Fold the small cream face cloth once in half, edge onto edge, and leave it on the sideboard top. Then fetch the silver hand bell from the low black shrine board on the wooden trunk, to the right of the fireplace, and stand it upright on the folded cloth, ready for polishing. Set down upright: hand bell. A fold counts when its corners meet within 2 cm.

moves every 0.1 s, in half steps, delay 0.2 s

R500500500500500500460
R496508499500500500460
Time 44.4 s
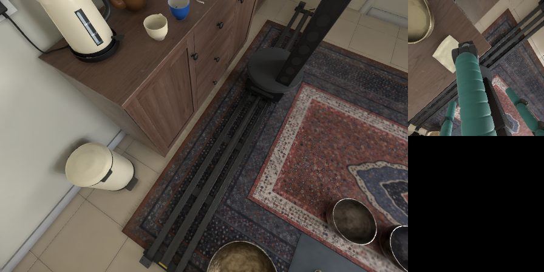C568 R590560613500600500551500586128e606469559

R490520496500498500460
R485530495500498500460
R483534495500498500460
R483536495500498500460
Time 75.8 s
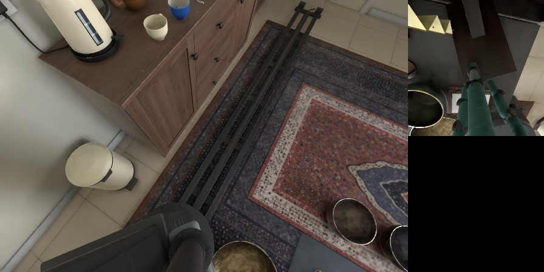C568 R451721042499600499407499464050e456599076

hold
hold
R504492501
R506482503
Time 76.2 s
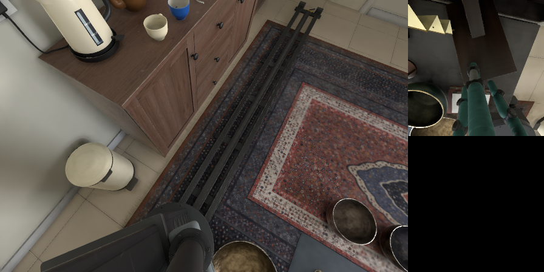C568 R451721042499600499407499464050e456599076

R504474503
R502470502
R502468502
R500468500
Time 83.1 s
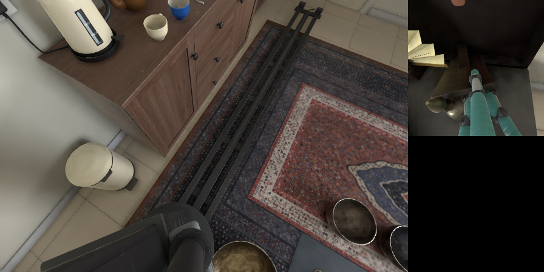C568 R437727039488552415411457487021e446630102

hold
hold
hold
R496498501504500499500
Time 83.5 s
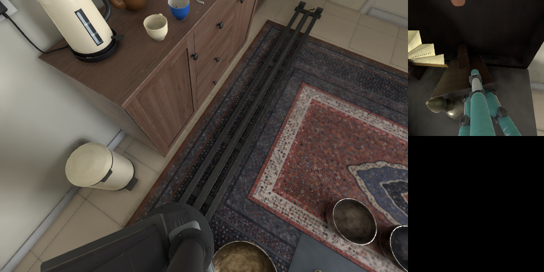C568 R437727040488552415411457487020e446630102

R491496505
R487494506506500499500
R487494504
R487494502506500499500
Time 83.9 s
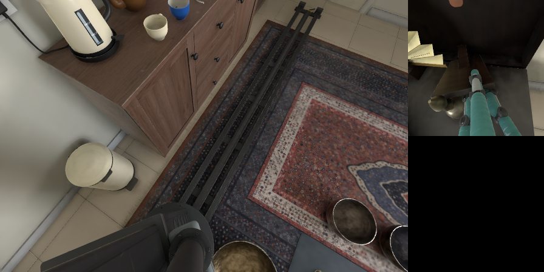C568 R436727040488553416410458486020e444628101

R489492504506500499500
R491492503508502499500
R492492501508502499500
R492492501508500499500
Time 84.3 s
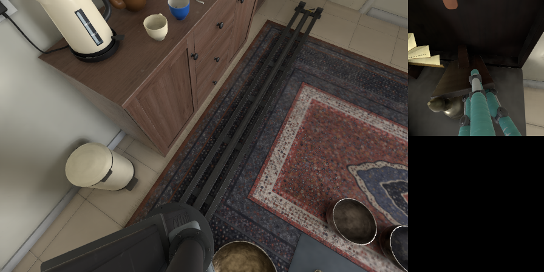C568 R433725041489557419410459484020e440624099

R489492502508500499500
R491492503508500499500
R492490501508502499500
R492490501508502499500
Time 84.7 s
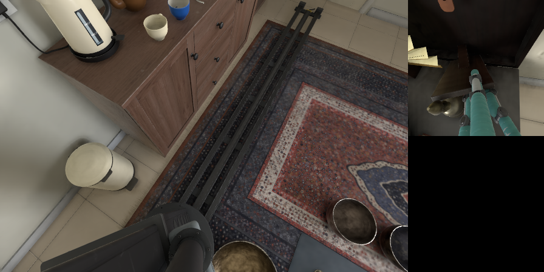C568 R431723041489562422410461481020e437619095

R492490501508500499500
R494490501506502499500
R494488499506502499500
R494488499508502499500
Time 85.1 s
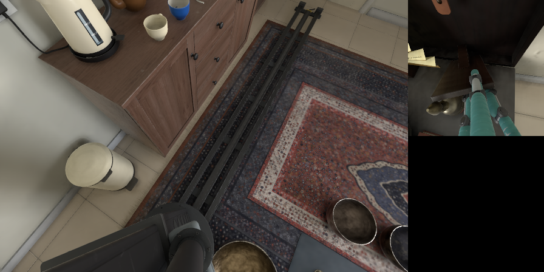C568 R430721041489567427409463480020e435613092

R494486499508502499500
R496488499506502499500
R496488497504502499500
R494488497507504497500
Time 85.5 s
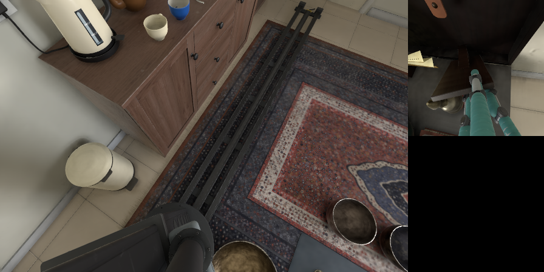C568 R428718041488572432409465479020e435607089

R496488499507504497500
hold
hold
R498498500
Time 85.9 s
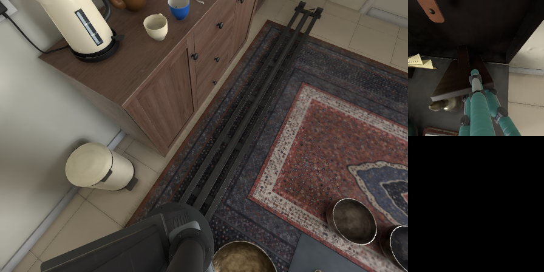C568 R428716041488576436408468479020e435601087

hold
hold
hold
hold
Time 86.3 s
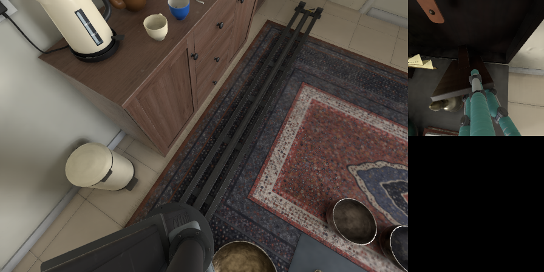C568 R427716041488575436408467479020e435601087

hold
hold
hold
R502494498506504499500
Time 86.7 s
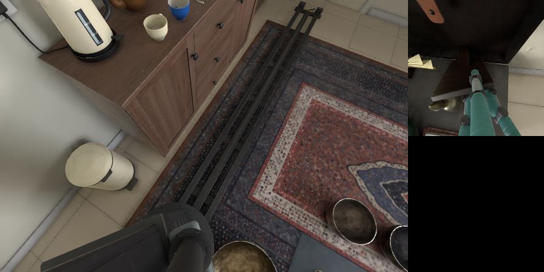C568 R427716041488575436408467479020e435601087

R503488496513506496500
R503484494517508495500
R501482496517510495500
R501480496515510494500
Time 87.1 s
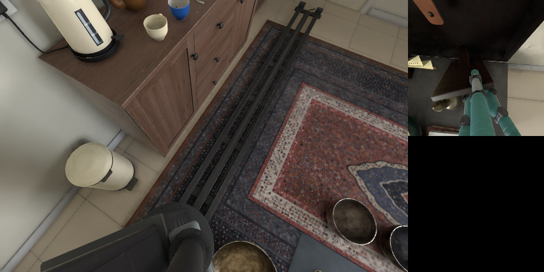C568 R428714041487580442407470480020e437597084

R503482496515510494500
R503482496517510495500
R503482494517510495500
R501484492515510494500
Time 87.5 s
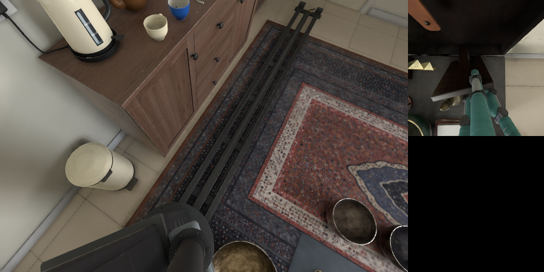C568 R428711040487588455404477484020e440588080

R499486492515510494500
R497488493515508492500
R499492494515508492500
R499494494514508492500
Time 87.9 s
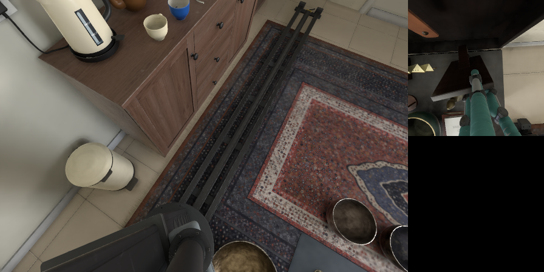C568 R428707039488594468402483488020e443582078

R501494494515508492500e512512510
R497492491515510492500
R495492491515510492500
R497494493515510492500
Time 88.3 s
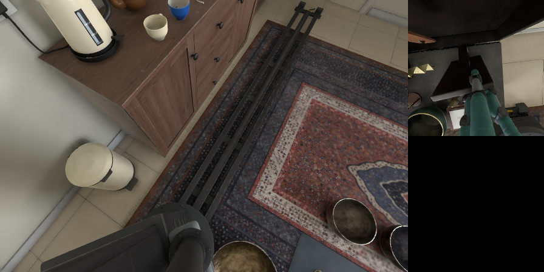C568 R428706037493598482401491492020e444582078

R499494492514508492500
R501496492514508492500
R501498494512508492500
R500498498
